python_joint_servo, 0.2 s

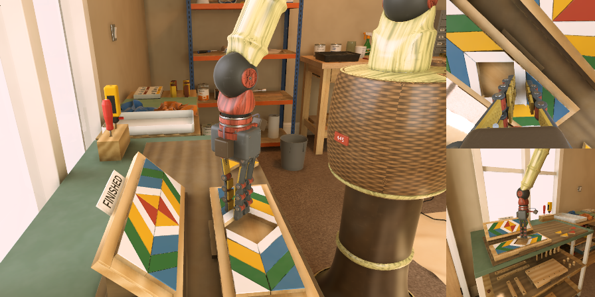R joints -17 36 38 77 0 29 -14, 607 177 67, 0 0 -100, 52 -85 0, 20. Torso joints 373. Base. Camera 838 759 445, -31 -88 -37, -94 34 -1
arm.servo_j([-0.297, 0.625, 0.664, 1.338, 0.000, 0.509, -0.251])
arm.gripper.move(0.020)
torso.move(0.373)
base.move(0.000, 0.000, 0.000)

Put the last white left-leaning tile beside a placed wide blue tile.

arm.servo_j([-0.298, 0.633, 0.667, 1.334, 0.000, 0.501, -0.250])
arm.gripper.move(0.012)
